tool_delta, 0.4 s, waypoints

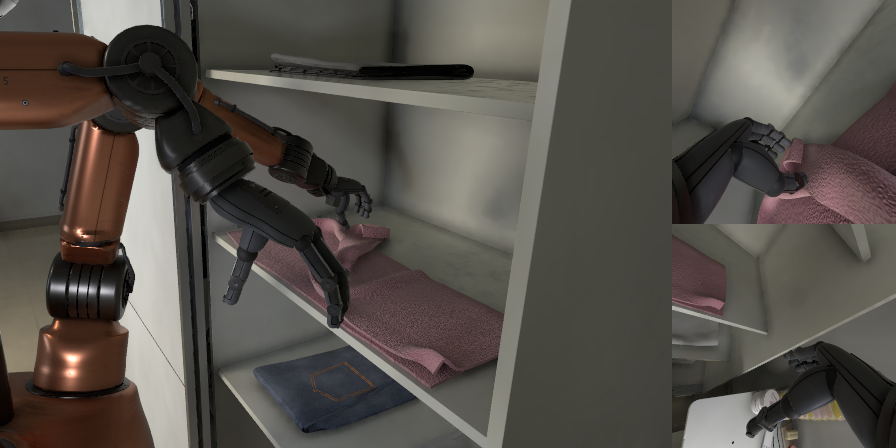R -40 211 430, 0 100 0, 98 0 -19, 81, tips 13 -10 103, 18 89 104, 3 90 105, -11 90 102. L 51 314 1027, 21 93 29, -72 35 -60, 39, tips 12 -14 104, 18 -65 105, 3 -66 105, -11 -65 102. Camera 1373, 1 30 95, 100 -3 0

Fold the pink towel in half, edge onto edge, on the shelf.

R500500500 L462445525499500509501t500500500i500500500m500500500r500500500
